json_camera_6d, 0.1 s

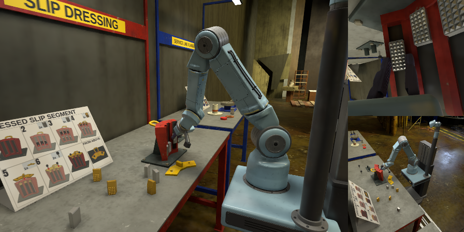R 1 107 1077, -44 57 69, -78 13 -61, 25. Base. Camera 440, 0 -98 -22
{"arm": {"position": [0.001, 0.107, 1.077], "rotation": [0.439, 0.809, -0.392, -0.785, 0.133, -0.605], "gripper": 0.025}, "base": [0.000, 0.000, 0.000]}

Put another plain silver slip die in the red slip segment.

{"arm": {"position": [0.002, 0.130, 1.082], "rotation": [0.440, 0.808, -0.391, -0.785, 0.135, -0.604], "gripper": 0.000}, "base": [0.000, 0.000, 0.000]}
